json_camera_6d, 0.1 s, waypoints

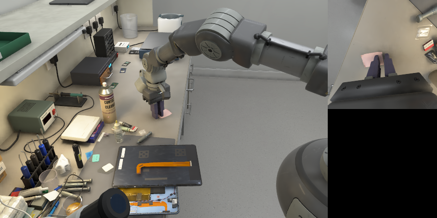R -24 19 1023, 3 83 56, -81 35 -47, 16. Camera 1348, -1 -83 -56
{"arm": {"position": [-0.024, 0.019, 1.023], "rotation": [0.584, 0.442, -0.681, -0.811, 0.352, -0.467], "gripper": 0.016}}

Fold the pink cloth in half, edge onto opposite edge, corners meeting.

{"arm": {"position": [-0.024, 0.021, 1.024], "rotation": [0.583, 0.440, -0.683, -0.812, 0.350, -0.468], "gripper": 0.000}}
